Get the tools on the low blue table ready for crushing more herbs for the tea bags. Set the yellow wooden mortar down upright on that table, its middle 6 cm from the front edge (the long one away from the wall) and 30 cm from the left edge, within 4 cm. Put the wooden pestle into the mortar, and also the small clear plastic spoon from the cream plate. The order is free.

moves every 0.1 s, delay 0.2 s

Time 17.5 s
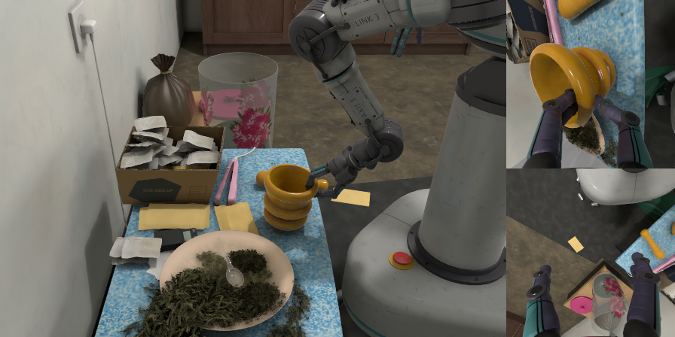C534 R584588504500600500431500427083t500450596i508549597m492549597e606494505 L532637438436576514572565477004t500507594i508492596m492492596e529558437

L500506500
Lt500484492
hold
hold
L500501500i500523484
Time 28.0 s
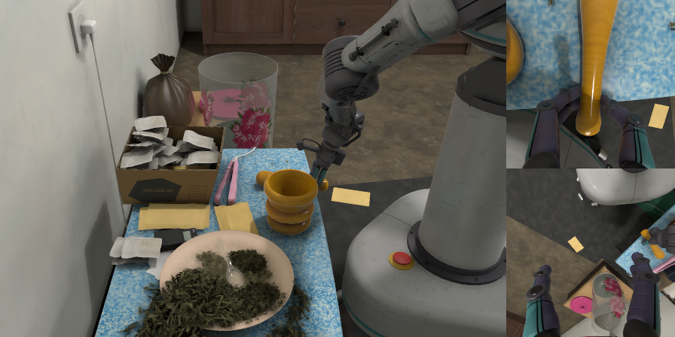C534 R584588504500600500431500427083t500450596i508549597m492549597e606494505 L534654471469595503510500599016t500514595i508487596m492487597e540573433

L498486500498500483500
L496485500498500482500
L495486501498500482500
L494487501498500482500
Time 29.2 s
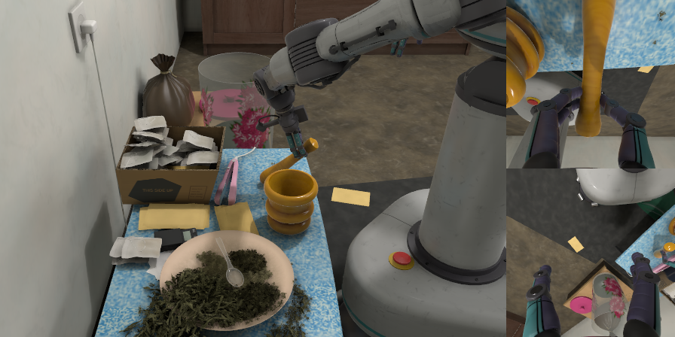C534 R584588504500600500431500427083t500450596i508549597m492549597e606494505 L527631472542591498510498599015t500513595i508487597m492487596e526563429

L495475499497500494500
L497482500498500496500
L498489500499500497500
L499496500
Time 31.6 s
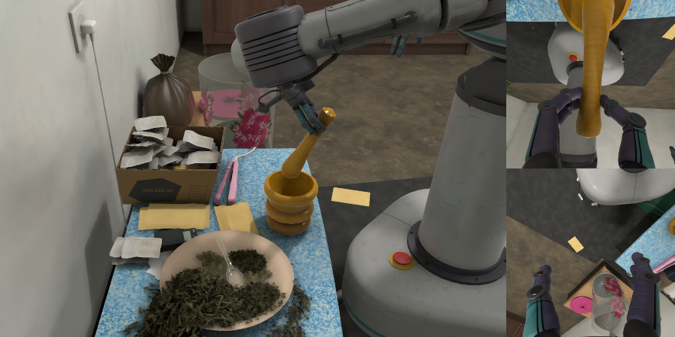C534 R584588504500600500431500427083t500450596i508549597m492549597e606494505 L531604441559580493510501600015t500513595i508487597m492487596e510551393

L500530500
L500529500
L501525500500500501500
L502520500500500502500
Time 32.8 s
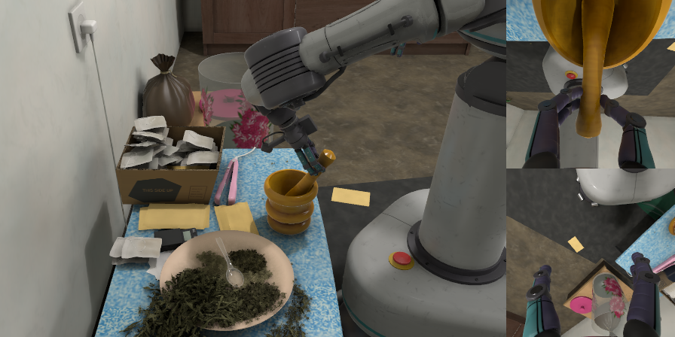C534 R584588504500600500431500427083t500450596i508549597m492549597e606494505 L532623441555583494510501600016t500514595i508487597m492487596e512558397

Lt500501500i500499500m500499500
hold
Lt500499500i500499500m500499500
Lt500500499i500499500m500499500
Lt500504500i500495500m500495500
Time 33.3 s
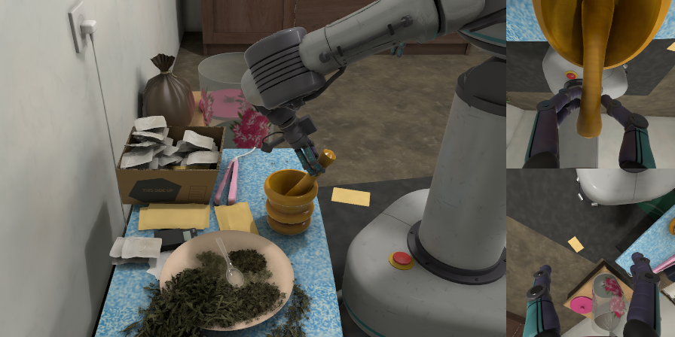C534 R584588504500600500431500427083t500450596i508549597m492549597e606494505 L532623441555583494510501600020t500516596i508485597m492485597e512558397

Lt500510500i500491500m500491500
Lt500513501i500489500m500489500
Li500490500m500490500
Lt500505500m500494500
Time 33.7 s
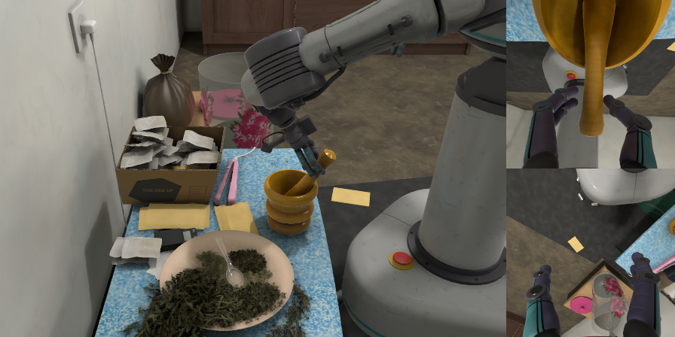C534 R584588504500600500431500427083t500450596i508549597m492549597e606494505 L532623441555583494510501600035t500524596i508478597m492478597e512558397

hold
hold
hold
L499501500
L497498500
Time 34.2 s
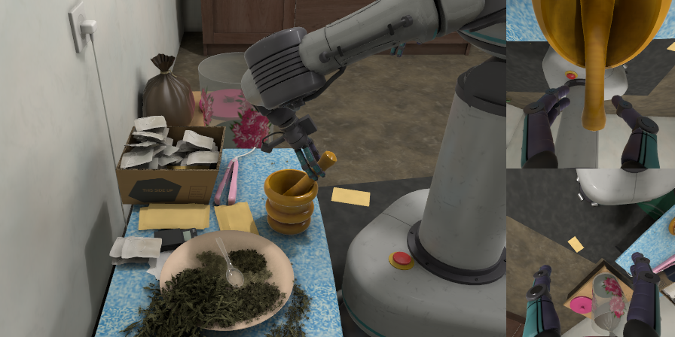C534 R584588504500600500431500427083t500450596i508549597m492549597e606494505 L532623441555583494510501600046t500529596i508472597m492472597e512558397

L493494500500500501500
L489489500499501501500
L487488499499503502500t500496500i500503500m500503500
L486490498499506505500t500493500i500507500m500507500
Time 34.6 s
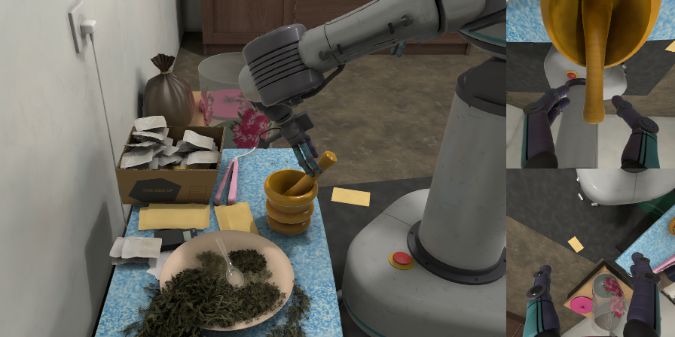C534 R584588504500600500431500427083t500450596i508549597m492549597e606494505 L530620441555583493510501600046t500529596i508472597m492472597e512557396

L486495497499509507500t500490500i500510500m500510500
L487501495499512509500t500492500
L488505493499514511500t500492499i500506499m500506499e500499502
L489507493498514512500t500499500i500501500m500501500
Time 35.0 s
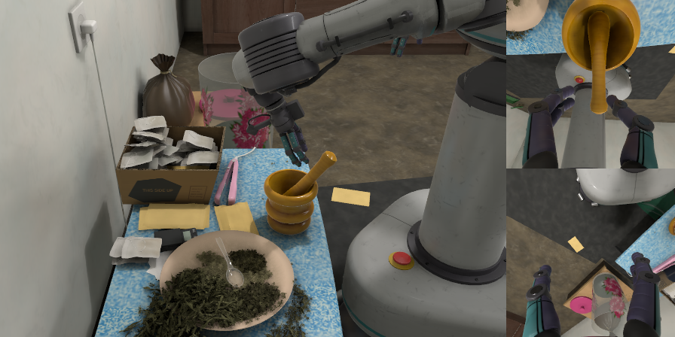C534 R584588504500600500431500427083t500450596i508549597m492549597e606494505 L524616440547587487520504598032t500522596i508478597m492479597e510553397

L489508493498515512500t500498500i500503500m500503500
L489508493498515511500t500493499i500506499m500506499
L490508492499515511500t500483493i500514495m500514495
L490508492499514512500t500500501i500501500m500501500
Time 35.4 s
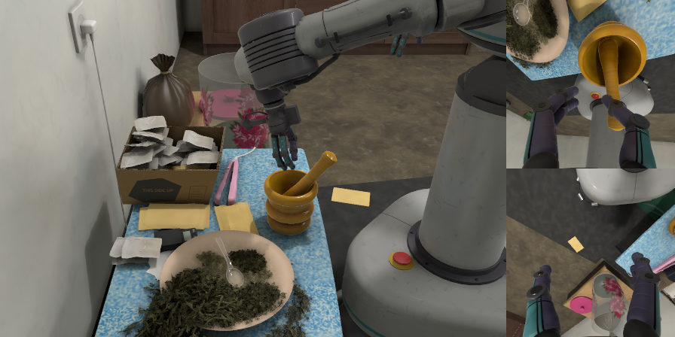C534 R584588504500600500431500427083t500450596i508549597m492549597e605494505 L519618436527593476539512591024t500517596i508482597m492483597e510552397

L489508492498514512500t500505502
L489508493498515512500
L490508492498515511500
L490508492498514511500
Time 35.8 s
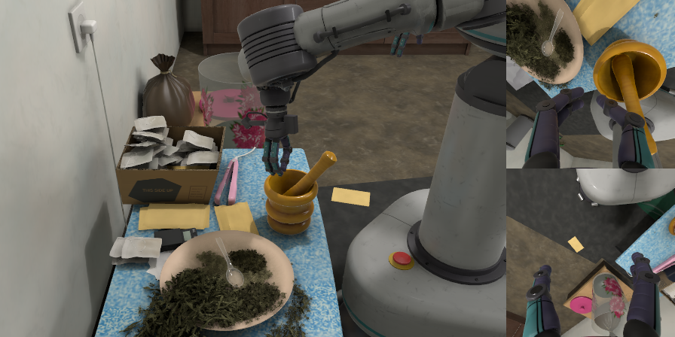C534 R584588504500600500431500427083t500450596i508549597m492549597e605494505 L514620433505595470555522581016t500513596i508486596m492487596e510551398

L489508492499514512500
L489509492499515512500
L489509492498515511500
L490508492498515511500
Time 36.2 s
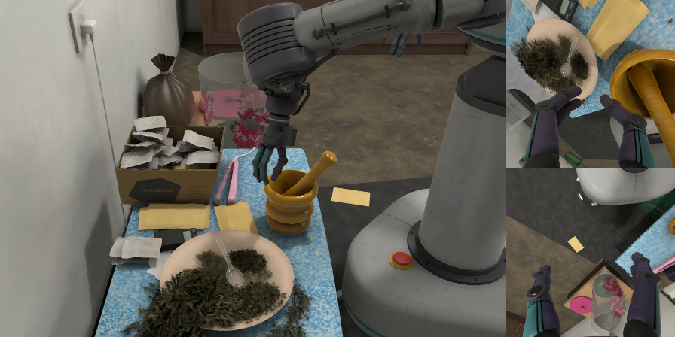C534 R584588504500600500431500427083t500450596i508549597m492549597e605494505 L509622429482594470566534567020t500516596i508485597m492485597e510551398

L490508492498514512500
L489508492499514512500
L489510492499514511500e502506494
L489513491498513510500
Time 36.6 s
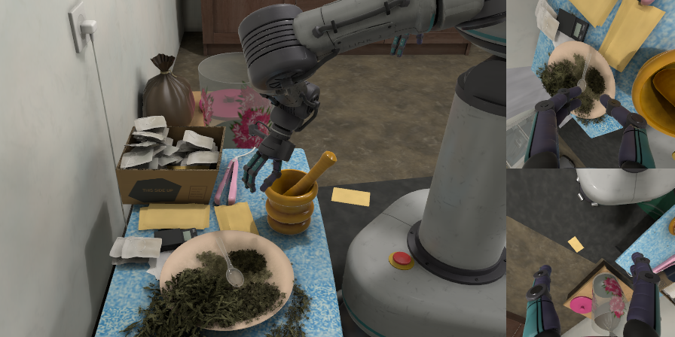C534 R584588504500600500431500427083t500450596i508549597m492549597e605494505 L503625426458587474572549548020t500516596i508485597m492485597e510552397

L488517491498510508500
L488523491499507506500
L489527492500505504500
L490528493
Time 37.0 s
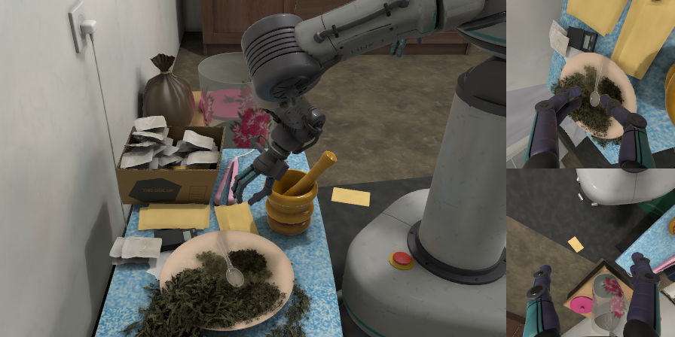C534 R584588504500600500431500427083t500450596i508549597m492549597e606494505 L498630422445581480572558536020t500516596i508485597m492485597e511554395

L492524495
L495517497
L497511498
hold
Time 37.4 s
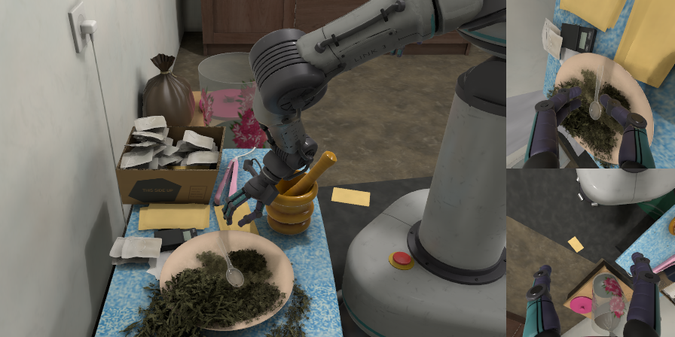C534 R584588504500600500431500427083t500450596i508549597m492549597e605494505 L494640420442580481572560534020t500516596i508485597m492485597e513559397

hold
hold
L499505500t500497500i500503500m500503500
L498508499t500493498i500505499m500505499
L497512499t500499500i500501500m500501500
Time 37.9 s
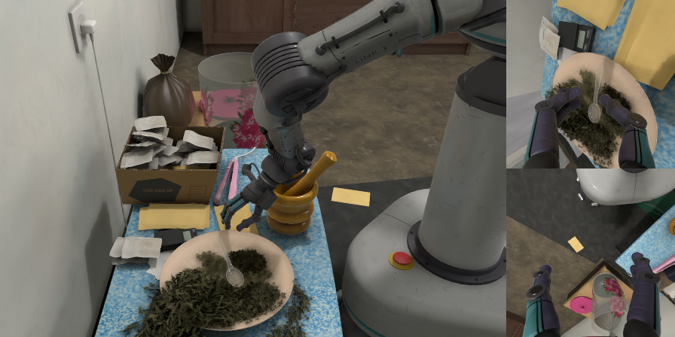C534 R584588504500600500431500427083t500450596i508549597m492549597e605494505 L494641420442580481572560534020t500516596i508485597m492485597e514561398

L496515499500501500500t500497499i500502499m500502499
L496517499t500501501i500500501m500499501
L496517499
L495515499
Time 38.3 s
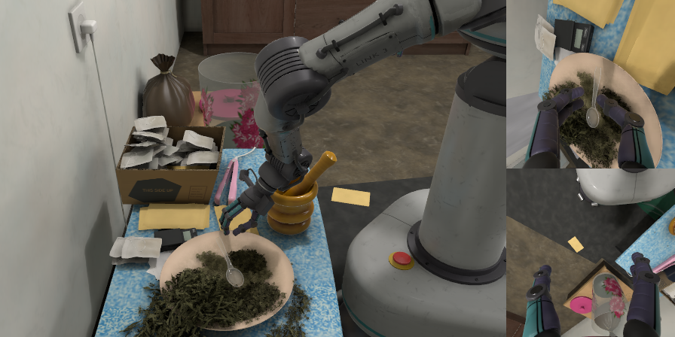C534 R584588504500600500431500427083t500450596i508549597m492549597e605494505 L493645419442580482572560534014t500512595i508487596m492488596e515563399

L495512499t500501500
L495510499
L496509499
L496508498
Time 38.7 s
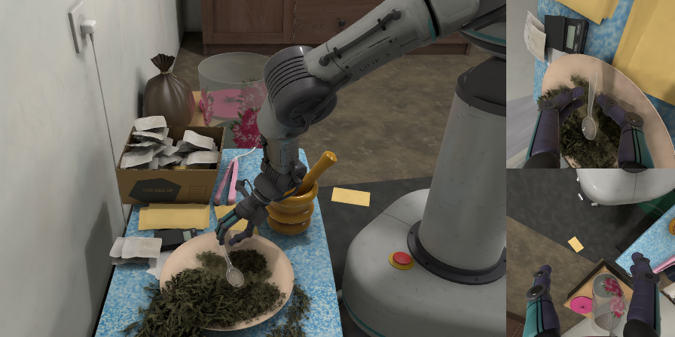C534 R584588504500600500431500427083t500450596i508549597m492549597e605494505 L491650419442580482572560533014t500513596i508488597m492487597e518567402

L497508499500501500500
L498506500
L499505500
L499504499
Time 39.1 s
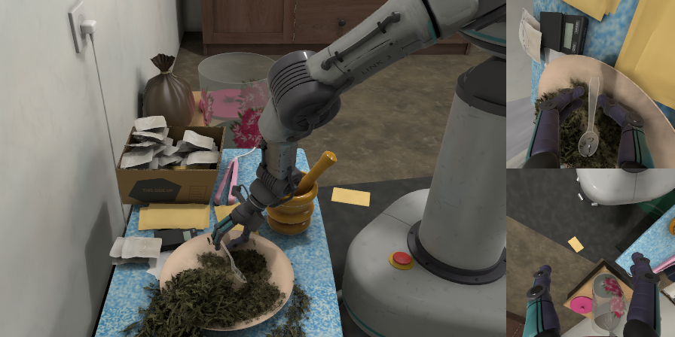C534 R584588504500600500431500427083t500450596i508549597m492549597e605494505 L489652418442580482573560533014t500513596i508488597m492487597e519569403

Lt500502501
hold
hold
Lt500503502
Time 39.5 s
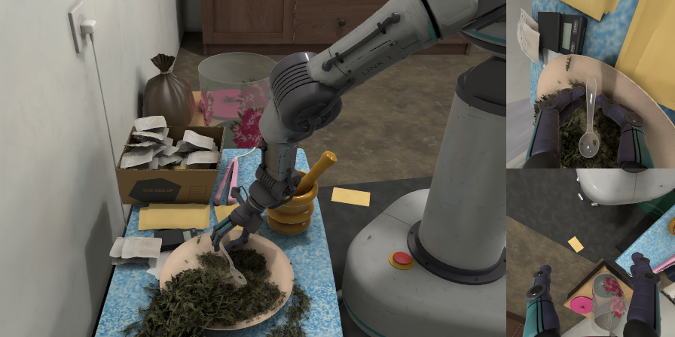C534 R584588504500600500431500427083t500450596i508549597m492549597e605494505 L489653418442580482573560533013t500511595i508488597m492487597e520569403

hold
hold
Lt500504501
hold
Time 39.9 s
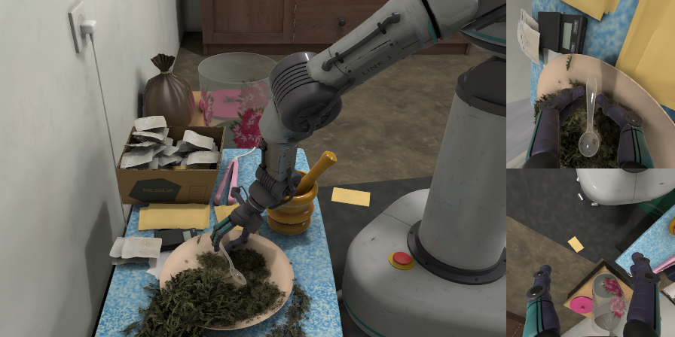C534 R584588504500600500431500427083t500450596i508549597m492549597e605494505 L489653418442580482573560533013t500511596i508488597m492487597e520569403

hold
Lt500502500
hold
Lt500502500
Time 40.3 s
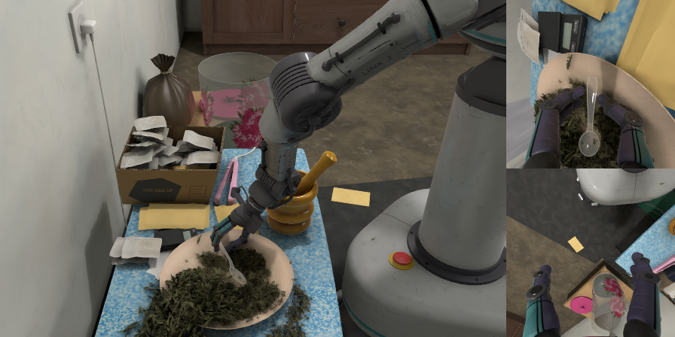C534 R584588504500600500431500427083t500450596i508549597m492549597e605494505 L488653418442580482573560533015t500513597i508488597m492487597e520569403

hold
hold
Lt500501500
hold
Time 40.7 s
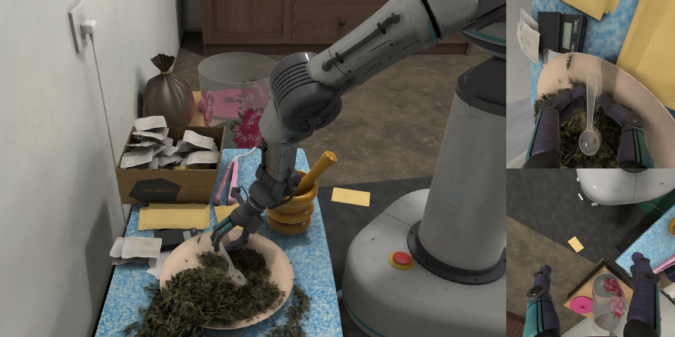C534 R584588504500600500431500427083t500450596i508549597m492549597e605494505 L489653418442580482573560533015t500514596i508488597m492487597e520569403

hold
hold
hold
hold
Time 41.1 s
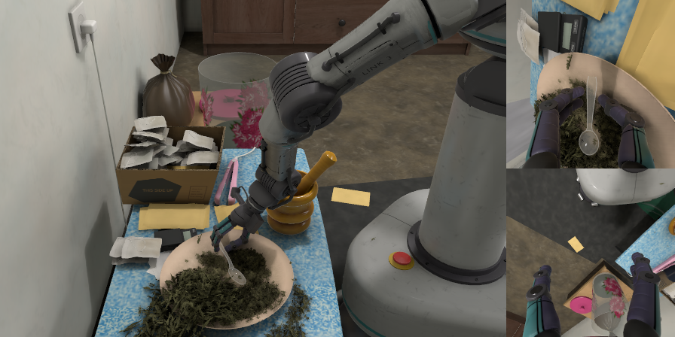C534 R584588504500600500431500427083t500450596i508549597m492549597e605494505 L489653418442580482573560533015t500514596i508488597m492487597e520569403

Lt500501500
Lt500500501
Lt500499500
hold
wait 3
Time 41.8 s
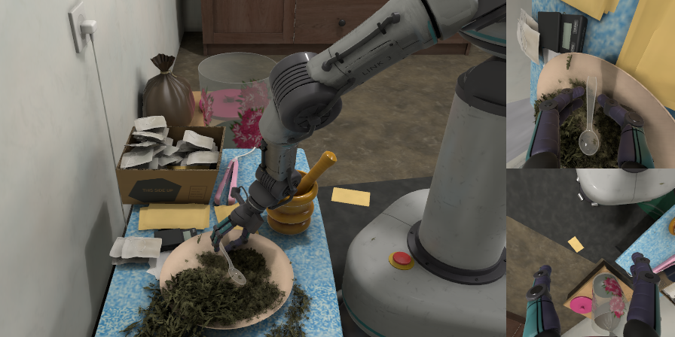C534 R584588504500600500431500427083t500450596i508549597m492549597e605494505 L489653418442580482573560533014t500513596i508488597m492487597e520569403

hold
hold
hold
hold
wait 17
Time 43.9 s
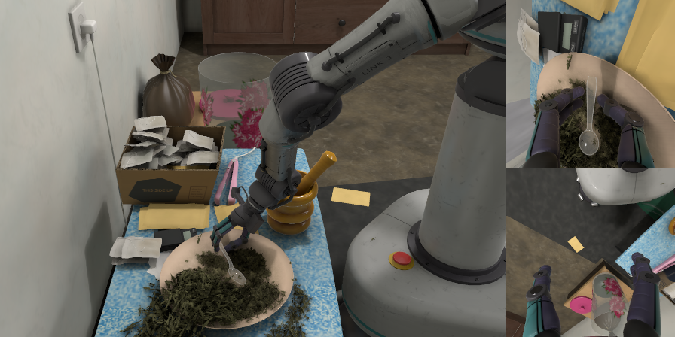C534 R584588504500600500431500427083t500450596i508549597m492549597e605494505 L489653418442580482573560533014t500513596i508488597m492487597e520569403

hold
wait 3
L500502500502499496500m500501500
L500501500504499492500t500501500i500499500m500499500
L500501500506499488500t500502500
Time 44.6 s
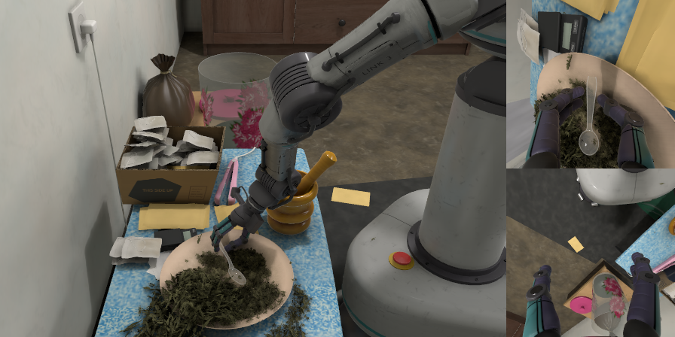C534 R584588504500600500431500427083t500450596i508549597m492549597e605494505 L489653418443580482573560533014t500513596i508488597m492487597e520569403

L499501499507499485500
L499501499508499484500t500501500
L499502498509499484500
L499502498509499483500e496494492
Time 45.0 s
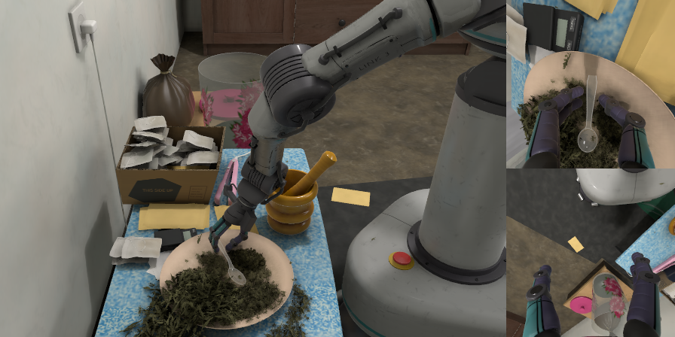C534 R584588504500600500431500427083t500450596i508549597m492549597e605494505 L489652418459591489582542539017t500515596i508487597m492486597e517565400

L498502499508499483500e498497494
L498502500508499484500e501502495
L498502500508499484500e505508495
L498503499508499485500e509513498
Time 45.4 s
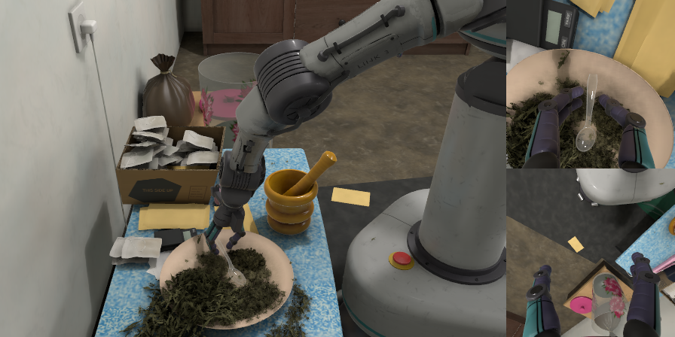C534 R584588504500600500431500427083t500450596i508549597m492549597e606494505 L488652418485599502589512545017t500515596i508487597m492486597e515563396

L499504499508500486500t500498500i500501500m500502500
L500504500506500490500t500496499i500504499m500504499
L501503500504500494500t500499500i500501500m500502500
L501503500
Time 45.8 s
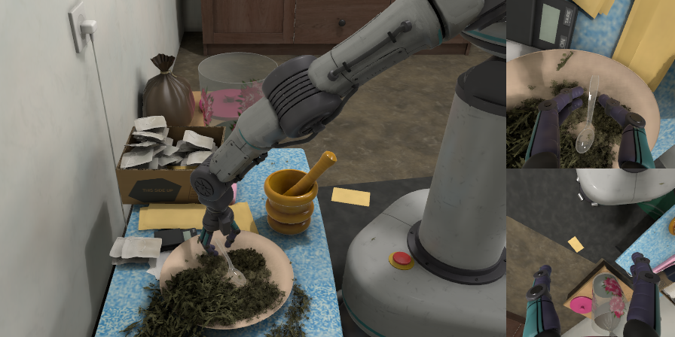C534 R584588504500600500431500427083t500450596i508549597m492549597e605494505 L488653417504599513588490546015t500513596i508488597m492488597e519569397

L501503500500501499500t500501500i500499500
hold
hold
hold
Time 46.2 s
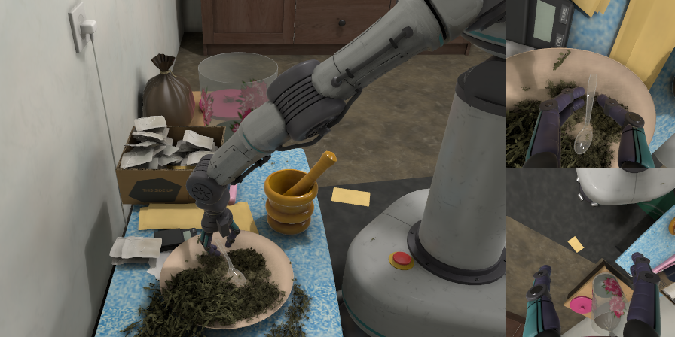C534 R584588504500600500431500427083t500450596i508549597m492549597e605494505 L488653417507599514588487545014t500513596i508488597m492488597e520570398

hold
hold
hold
hold
hold
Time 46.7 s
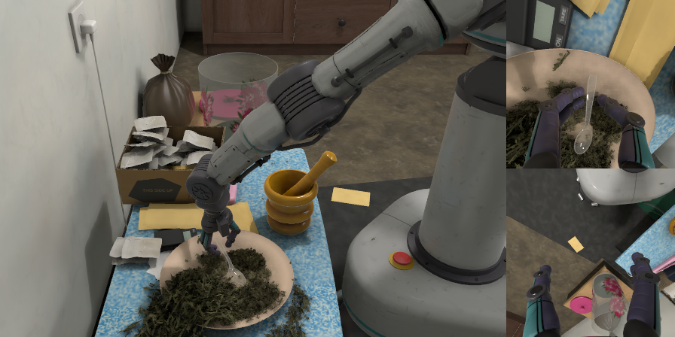C534 R584588504500600500431500427083t500450596i508549597m492549597e605494505 L488653417507599514588487545014t500513596i508488597m492488597e520570398

hold
hold
hold
hold
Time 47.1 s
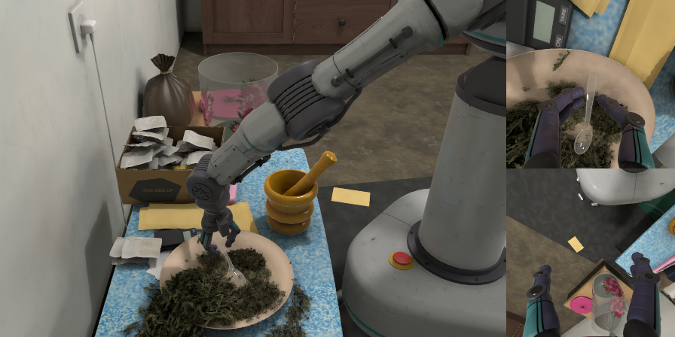C534 R584588504500600500431500427083t500450596i508549597m492549597e605494505 L488653417507599514588487545014t500513596i508488597m492488597e520570398

L500503500503500499500
L500504499505501498500t500499501i500502500m500503500
L501504499504501498500t500496501i500505500m500506500
Lt500495500i500505500
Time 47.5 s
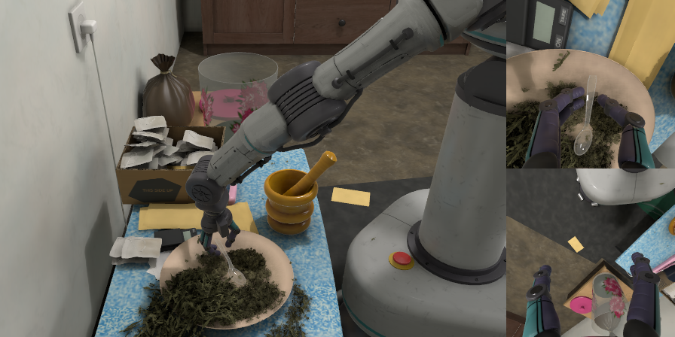C534 R584588504500600500431500427083t500450596i508549597m492549597e605494505 L488653418508598517588485545014t500513596i508488597m492488597e520570399

Lt500494500i500505500m500506500
Lt500494500i500506500m500506500
Lt500494500i500506500
Lt500498499i500502499m500502499
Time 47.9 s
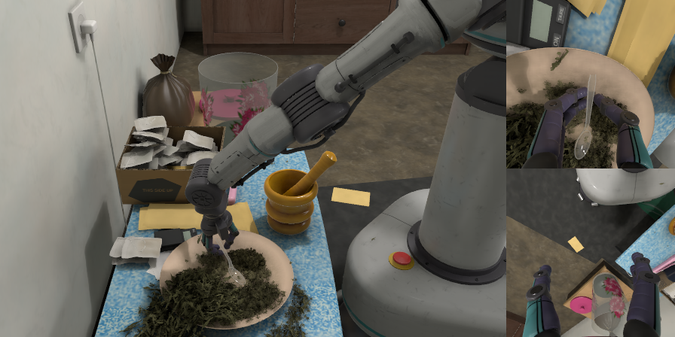C534 R584588504500600500431500427083t500450596i508549597m492549597e605494505 L488653417509598519588483544003t500508596i508493597m492494597e522572400

Lt500494497i500503498m500505497
Lt500493495i500504497m500506496
Lt500492496i500506497m500507497
Li500506498m500506498
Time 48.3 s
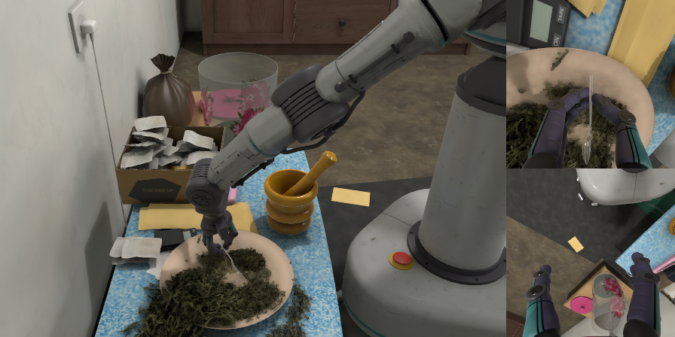C534 R584588504500600500431500427083t500450596i508549597m492549597e605494505 L488653417509598519588483544000t500506596i508495597m492497597e522572400

hold
Li500505498
hold
hold
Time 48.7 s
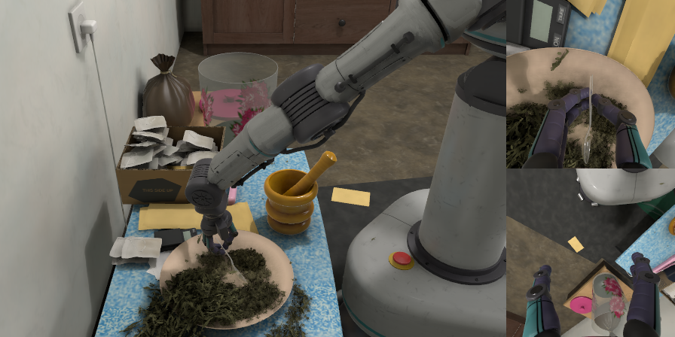C534 R584588504500600500431500427083t500450596i508549597m492549597e605494505 L488653417509598519588483544000t500506596i508496597m492497597e522572400

hold
hold
hold
hold
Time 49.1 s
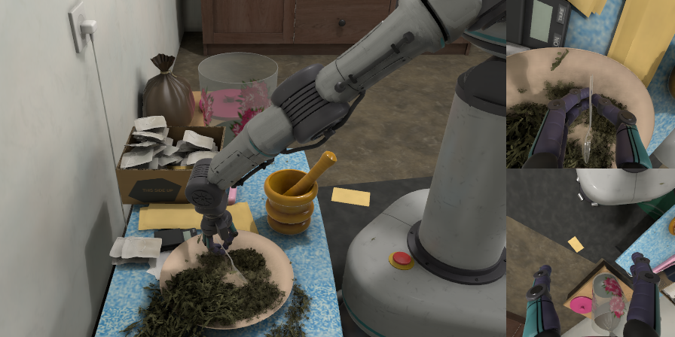C534 R584588504500600500431500427083t500450596i508549597m492549597e605494505 L488653417509598519588483544000t500506596i508496597m492497597e522572400

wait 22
Lm500507497
hold
hold
hold
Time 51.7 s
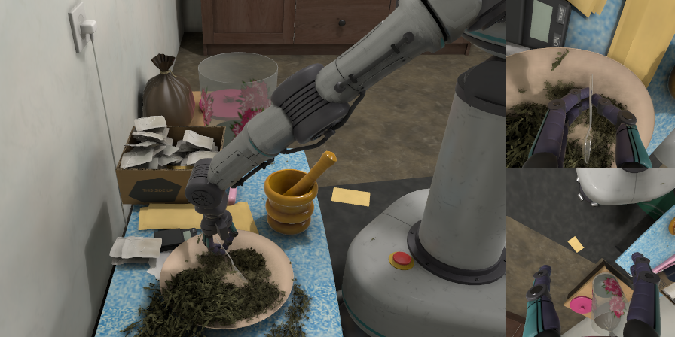C534 R584588504500600500431500427083t500450596i508549597m492549597e605494505 L488653417509598519588483544000t500506596i508496597m492497597e522572400

hold
hold
hold
hold
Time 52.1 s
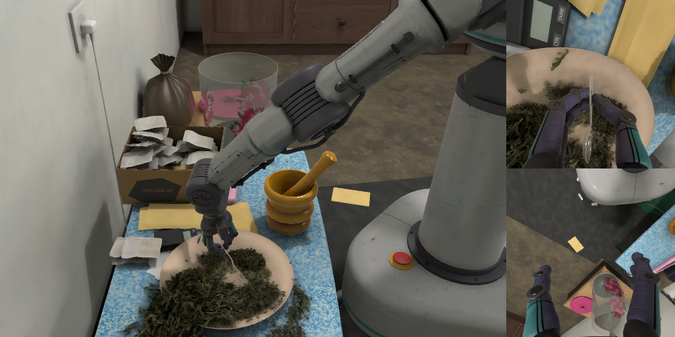C534 R584588504500600500431500427083t500450596i508549597m492549597e605494505 L488653417509598519588483544000t500506596i508496597m492497597e522572400

hold
hold
hold
hold
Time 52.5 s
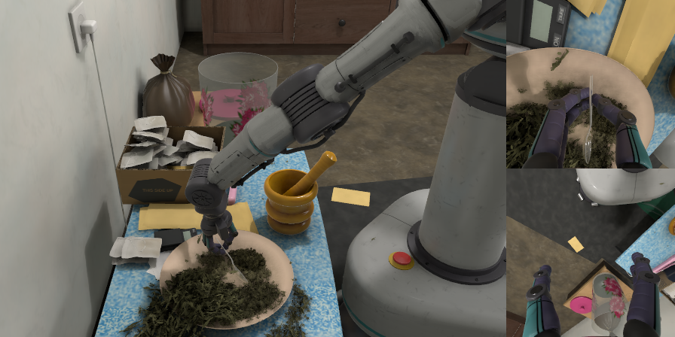C534 R584588504500600500431500427083t500450596i508549597m492549597e605494505 L488653417509598519588483544000t500506596i508496597m492497597e522572400

hold
hold
hold
hold
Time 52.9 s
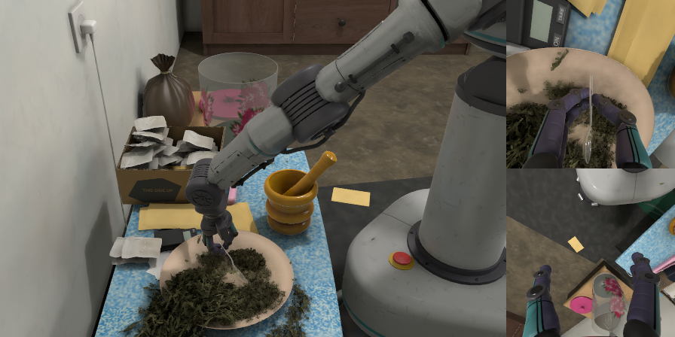C534 R584588504500600500431500427083t500450596i508549597m492549597e605494505 L488653417509598519588483544000t500506596i508496597m492497597e522572400

hold
hold
hold
hold
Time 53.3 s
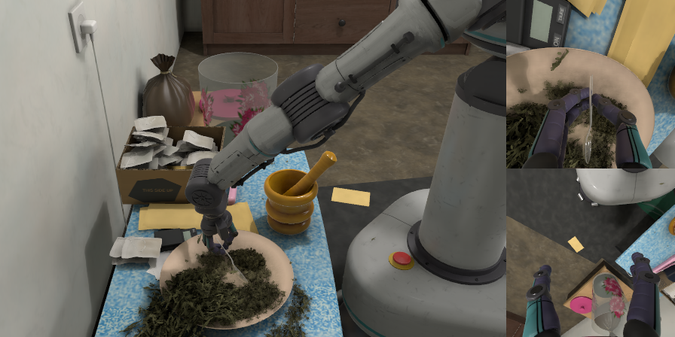C534 R584588504500600500431500427083t500450596i508549597m492549597e605494505 L488653417509598519588483544000t500506596i508496597m492497597e522572400

hold
hold
hold
hold
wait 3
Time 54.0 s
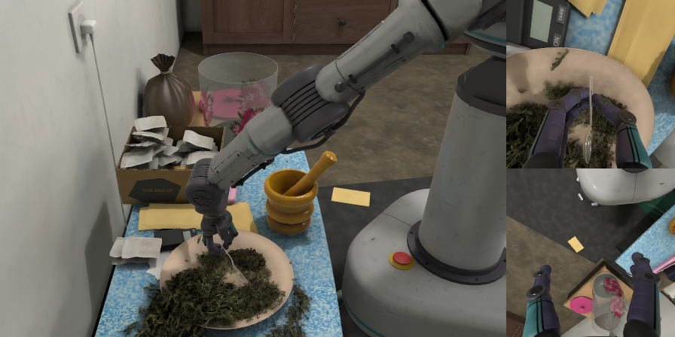C534 R584588504500600500431500427083t500450596i508549597m492549597e605494505 L488653417509598519588483544000t500506596i508496597m492497597e522572400

hold
hold
hold
hold
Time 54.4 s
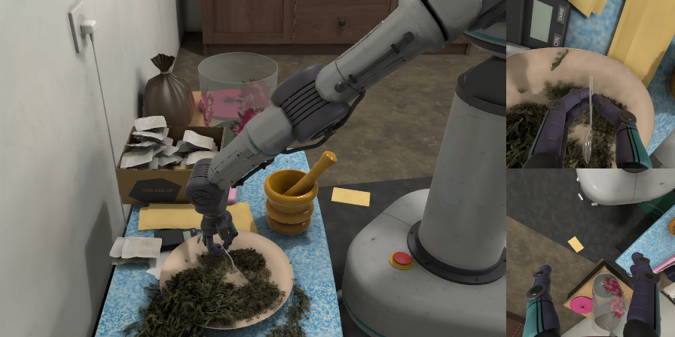C534 R584588504500600500431500427083t500450596i508549597m492549597e605494505 L488653417509598519588483544000t500506596i508496597m492497597e522572400

hold
hold
hold
hold
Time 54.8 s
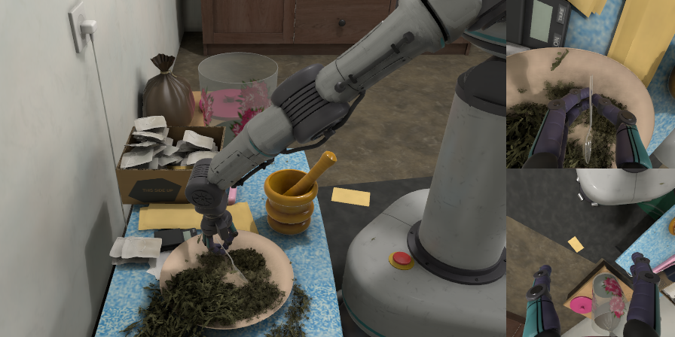C534 R584588504500600500431500427083t500450596i508549597m492549597e605494505 L488653417509598519588483544000t500506596i508496597m492497597e522572400

hold
hold
hold
hold
